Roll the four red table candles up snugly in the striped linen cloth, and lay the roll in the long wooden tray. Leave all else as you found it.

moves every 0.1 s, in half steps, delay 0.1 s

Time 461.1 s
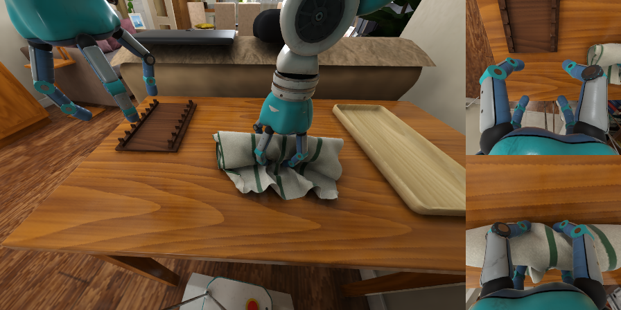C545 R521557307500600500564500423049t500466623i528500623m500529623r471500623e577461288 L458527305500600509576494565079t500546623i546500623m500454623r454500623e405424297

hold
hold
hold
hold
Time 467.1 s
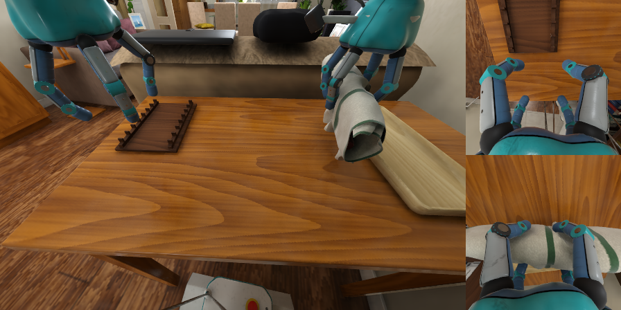C545 R550532318500600500585500552049t500466623i528500623m500528623r471500623e604450278 L458527305500600509576494565079t500546623i546500623m500454623r454500623e405424297

R550520498500486500500
R552524496500488500500
R550522496500490500500
R548518496500492500500
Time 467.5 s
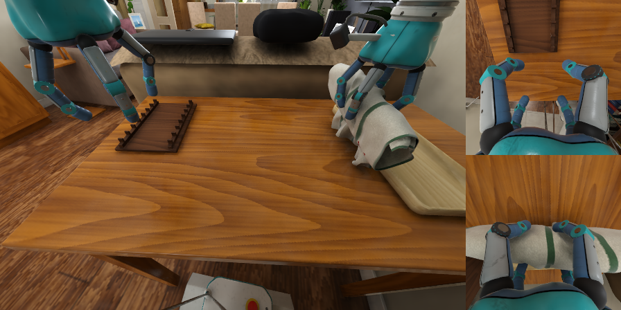C545 R560537318500600500578500563049t500466623i528500623m500528623r471500623e611453274 L458527305500600509576494565079t500546623i546500623m500454623r454500623e405424297

R548512496
R546508496500498500500
R544506496
R542506496
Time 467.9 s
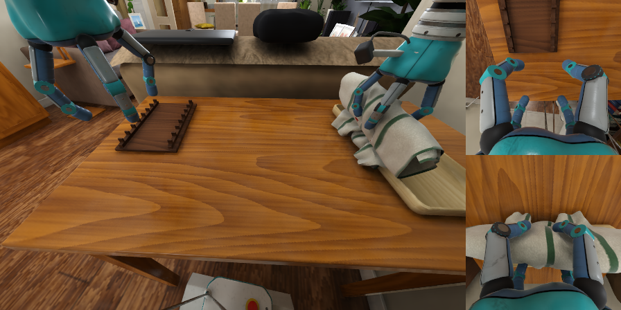C545 R572542317499600500575501567049t500466623i528500623m500528623r471500623e617456270 L458527305500600509576494565079t500546623i546500623m500454623r454500623e405424297

R540504498
R538504496
R530506496
R524506498e506500494
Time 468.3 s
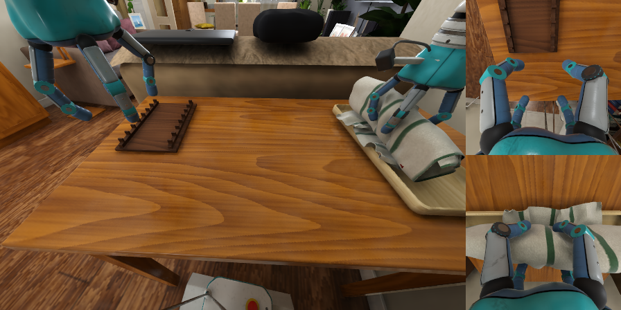C545 R581544317499600500574501567049t500466623i528500623m500528623r471500623e621457266 L458527305500600509576494565079t500546623i546500623m500454623r454500623e405424297

R520506498500498498500
R518504498
R518506498
R518506498
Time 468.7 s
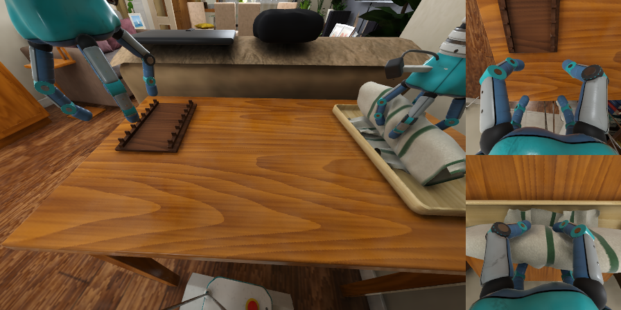C545 R586547317500600500574500567049t500466623i528500623m500528623r471500623e622457265 L458527305500600509576494565079t500546623i546500623m500454623r454500623e405424297

R516506498
R512506498
R508502498
hold
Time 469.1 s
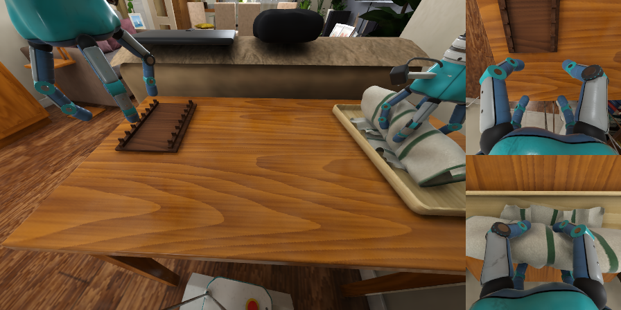C545 R589549317500600500574500567049t500466623i528500623m500528623r471500623e623459264 L458527305500600509576494565079t500546623i546500623m500454623r454500623e405424297

hold
hold
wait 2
E499500
E484500
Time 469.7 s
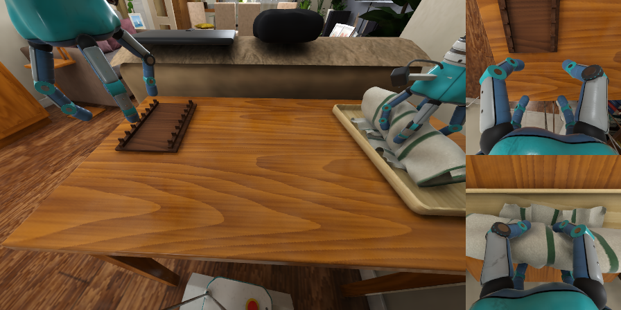C545 R590550317500600500574500567049t500466623i528500623m500528623r471500623e623459264 L458527305500600509576494565079t500546623i546500623m500454623r454500623e405424297

E456500
E423500
E396500
E385500
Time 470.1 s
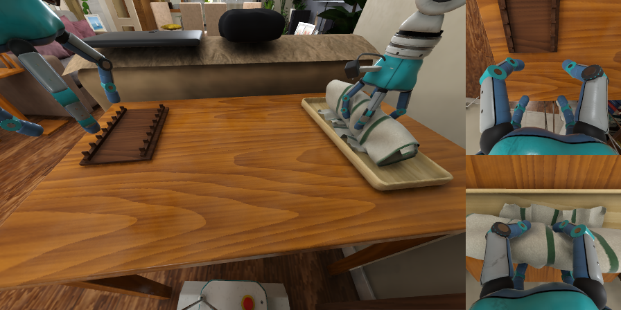C545 R578547328500600500563500578049t500466623i528500623m500528623r471500623e619457281 L450524295499600509564494576079t500546623i546500623m500454623r454500623e398422280

E392500
E417500
E451500
hold
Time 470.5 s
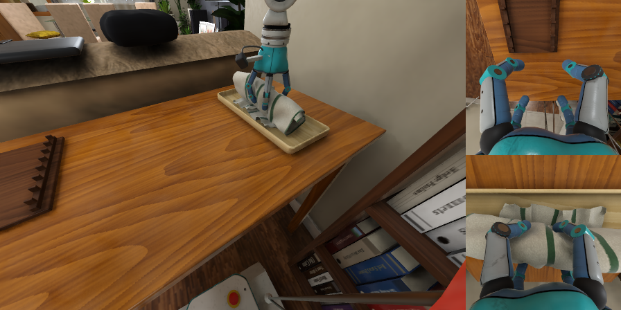C545 R525549354500600500521500598049t500466623i528500623m500528623r471500623e583458331 L425526267495600508523494597079t500546623i546500623m500454623r454500623e386423231

hold
hold
hold
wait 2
R500498498
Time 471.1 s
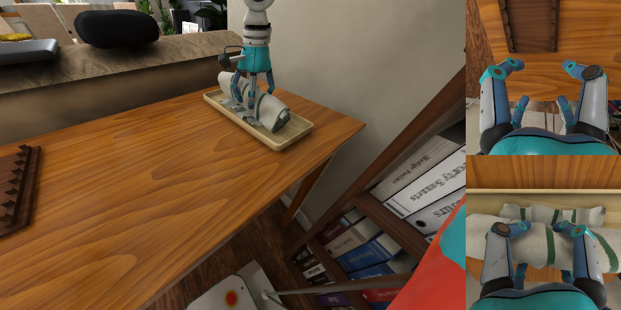C545 R512548354500600500512500599049t500466623i528500623m500528623r471500623e572457336 L420525259494600507515494599079t500546623i546500623m500454623r454500623e384422219

R502502498
R502504498t500499500i503500500m500503500r498500500
R502504498t500495500i509500500m500509500r492500500
R500502498t500493500i513500500m500513500r488500500
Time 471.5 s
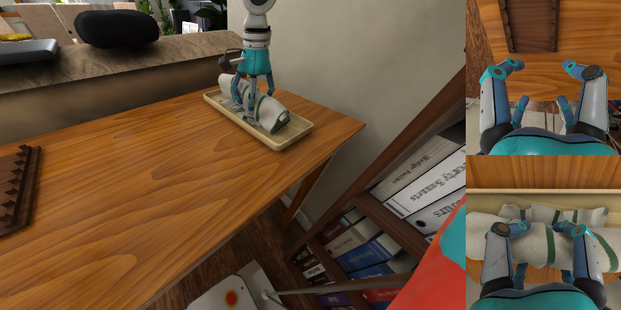C545 R512549354500600500512500599051t500465623i530500624m500530623r469500623e572458336 L420525259494600507515494599079t500546623i546500623m500454623r454500623e384422219

R500502498t500499500i505500500m500505500r495500500
R502504498t500493500i510500500m500511500r490500500
R502504500t500497500i506500499m500506500r495500500
Rt500491500i510500499m500510500r490500500
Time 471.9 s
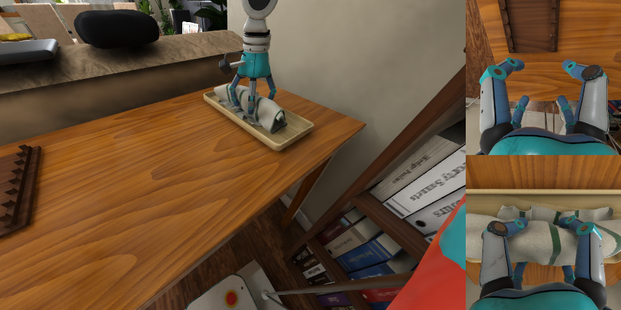C545 R512551354500600500512500599070t500458623i541500624m500542623r459500624e571459336 L420525259494600507515494599079t500546623i546500623m500454623r454500623e384422219

R500500498t500497500i504500500m500503500r496500500
R502502498t500492500i507500500m500506500r493500500
R502502498t500496500i504500500
R500500500t500493500i506500500m500507500r493500500
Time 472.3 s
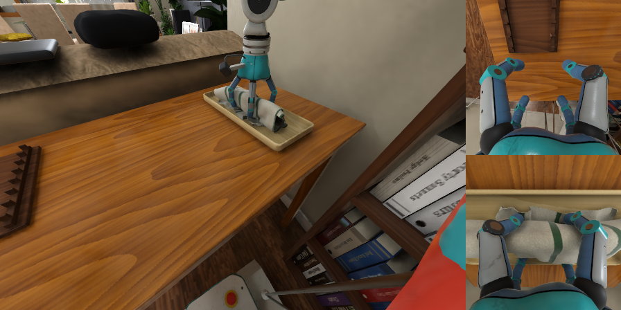C545 R512552354500600500512500599084t500451623i549500623m500549623r452500624e571460336 L420525259494600507515494599079t500546623i546500623m500454623r454500623e384422219

R500500500t500496500
R500500498t500494500i506500500m500506500r494500500
R502500498i504500500
R502500498t500495500i505500500m500505500r495500500
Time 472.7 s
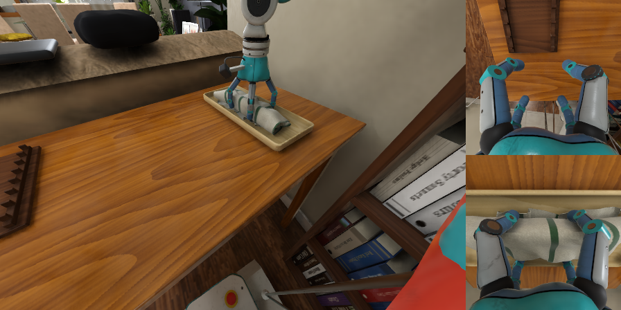C545 R512553354500600500512500599096t500445623i554500623m500555624r446500624e571460336 L420525259494600507515494599079t500546623i546500623m500454623r454500623e384422219

R500500500t500497500
R500500500t500499500
hold
hold
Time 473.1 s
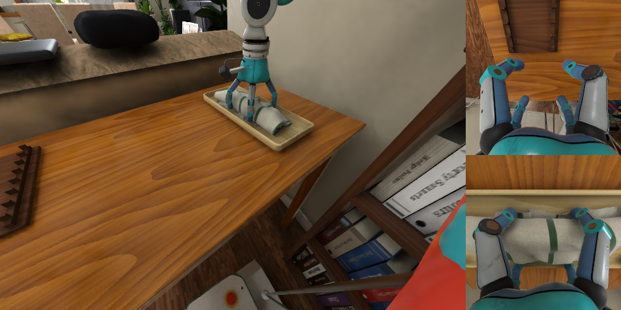C545 R512554354500600500512500599104t500441623i559500623m500559624r441500624e570461336 L420525259494600507515494599079t500546623i546500623m500454623r454500623e384422219

hold
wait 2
R500494498t500498500i502500500m500502500r498500500
R500492498t500495500i504500500m500504500r496500500
R500492498t500493500i507500500m500507500r493500500
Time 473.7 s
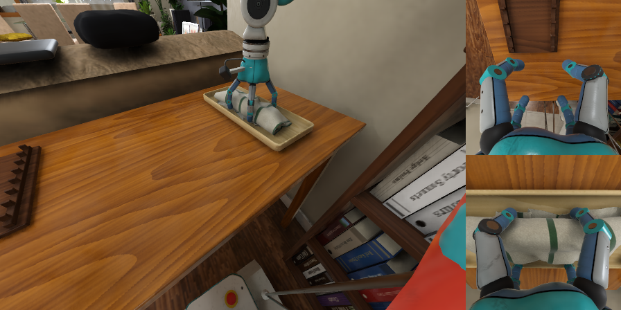C545 R512554354500600500512500599104t500441623i559500623m500559624r441500624e570461336 L420525259494600507515494599079t500546623i546500623m500454623r454500623e384422219

R502492498
R502490498r497500499
R500486498
R500482498
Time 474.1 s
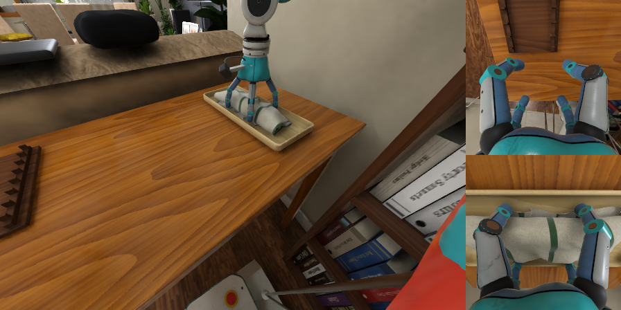C545 R512553354500600500512500599119t500434623i566500623m500566624r434500624e571460336 L420525259494600507515494599079t500546623i546500623m500454623r454500623e384422219

R500482500t500497500i503500500m500503500r496500500
R500482500
R500482500t500496500i503500500m500503500r496500500
R502482498t500494499i506500499m500505499r494500499
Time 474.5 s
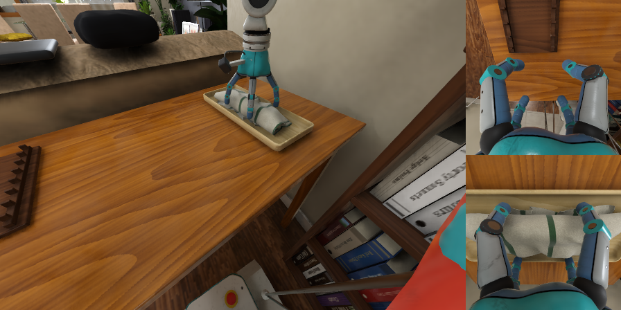C545 R512550354500600500512500599124t500431623i569500623m500569623r431500623e571459336 L420525259494600507515494599079t500546623i546500623m500454623r454500623e384422219

R502484498
Rm500503499
hold
hold
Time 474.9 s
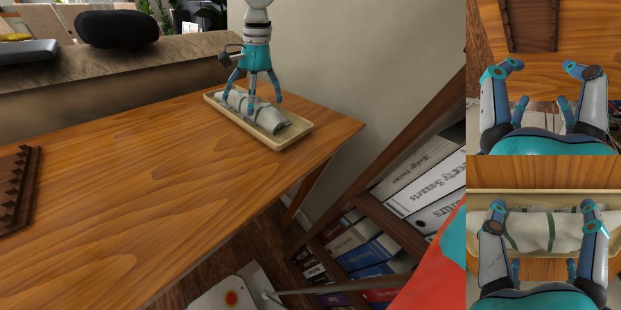C545 R512547354500600500512500599126t500425622i575500622m500574623r425500622e572457336 L420525259494600507515494599079t500546623i546500623m500454623r454500623e384422219

R500472498
R502448496
R502436490
R502434484t500497498i502500498m500503498r498500498e514462492
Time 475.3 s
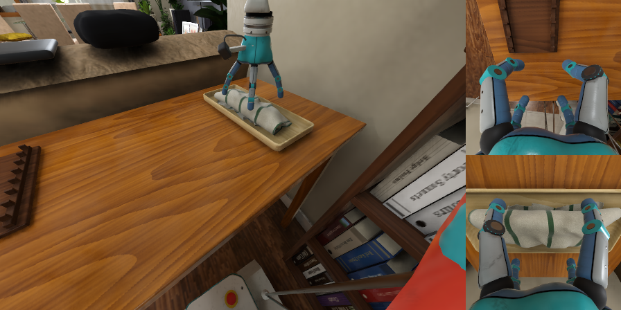C545 R512542353500600500512500599126t500425622i575500622m500574622r425500622e574454335 L420525259494600507515494599079t500546623i546500623m500454623r454500623e384422219

R502428476i503500498m500504498r497500498e518452488
R504422470m500503498
R506420466t500496497i505500497m500505497r495500497
R506426468
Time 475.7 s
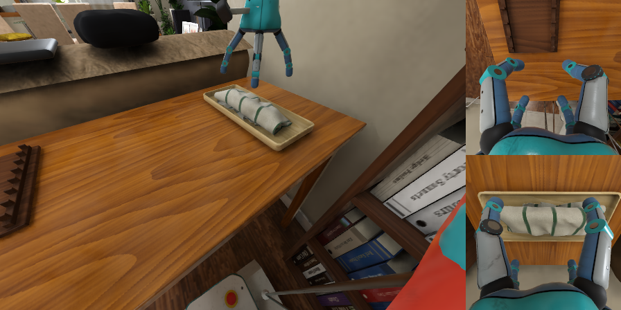C545 R513529349500600500512500599126t500423621i577500621m500577621r423500621e578445333 L420525259494600507515494599079t500546623i546500623m500454623r454500623e384422219

R504454480
R502482492
hold
hold
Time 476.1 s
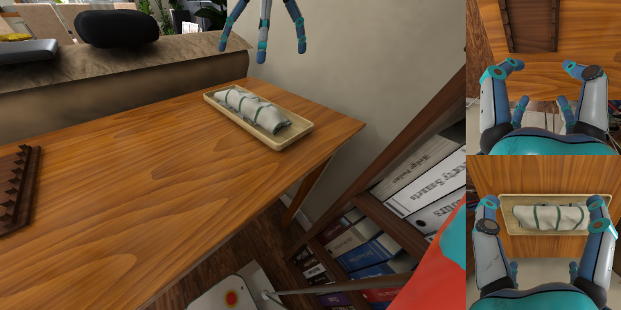C545 R514517344500600500512500599126t500419618i581500618m500581618r419500618e581440331 L420525259494600507515494599079t500546623i546500623m500454623r454500623e384422219

hold
hold
hold
hold
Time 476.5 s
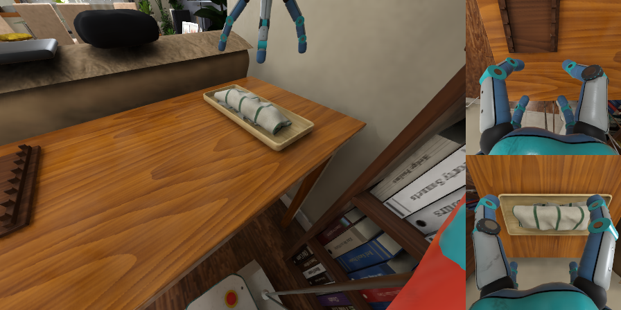C545 R514517344500600500512500599126t500419618i581500618m500581618r419500618e581440331 L420525259494600507515494599079t500546623i546500623m500454623r454500623e384422219

hold
hold
hold
hold
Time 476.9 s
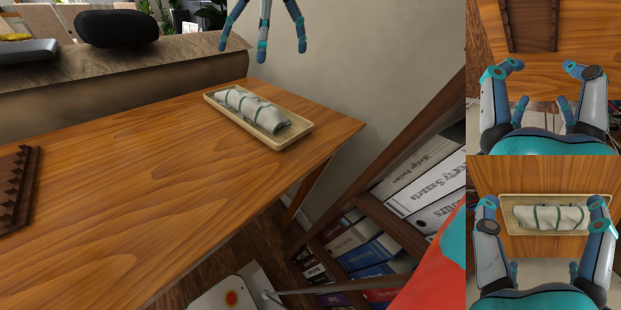C545 R514517344500600500512500599126t500419618i581500618m500581618r419500618e581440331 L420525259494600507515494599079t500546623i546500623m500454623r454500623e384422219

done
